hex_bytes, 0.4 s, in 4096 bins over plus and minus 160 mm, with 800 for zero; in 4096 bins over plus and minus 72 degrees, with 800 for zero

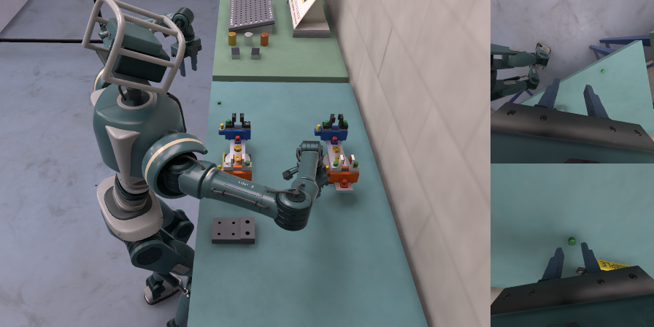R 250 1064 945, 18 98 11, -51 0 86, 34. L -205 880 1395, 1 100 0, 68 0 73, 47. Base. Camera 1110, 1 70 71, 100 -2 0

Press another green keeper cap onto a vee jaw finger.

83280791E800800800B0B800800800800800800931800800800
